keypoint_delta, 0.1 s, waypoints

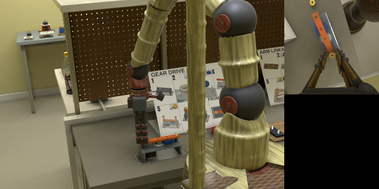R -35 683 1349, 1 100 -1, -5 -1 -100, 32. Base. Camera 783, -2 35 94, 100 5 0

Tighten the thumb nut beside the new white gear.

R500500499457501480544500521 B500501500
